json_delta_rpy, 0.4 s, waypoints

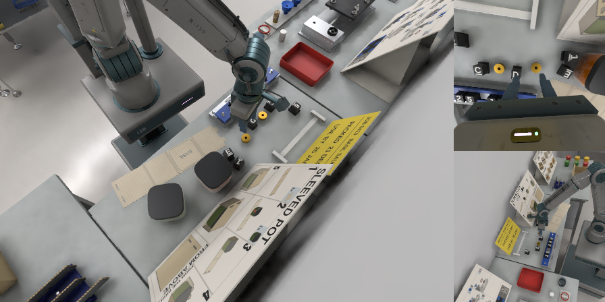R 442 173 73, 7 2 -100, 32 -95 1, 42. Camera 676 -112 670, -31 27 -91, 65 76 1

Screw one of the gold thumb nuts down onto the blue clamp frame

{"arm": {"position": {"x": 9.2, "y": -9.5, "z": -1.5}, "rotation": {"roll": -0.8, "pitch": 2.9, "yaw": 28.1}}}
